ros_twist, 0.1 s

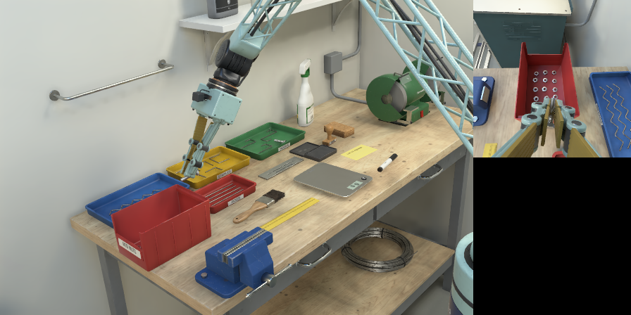R 787 -374 196, 43 32 -85, 59 -81 0, 8. Base. Camera 550 1041 873, 6 -91 -42, -100 -4 -7

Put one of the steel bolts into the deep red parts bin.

twist: {linear: {x: 0.034, y: 0.036, z: -0.012}, angular: {x: 0.00, y: 0.00, z: -0.04}}
gripper: {position: 0.000}
cmd_vel: {linear: {x: 0.000, y: 0.000}, angular: {z: 0.00}}
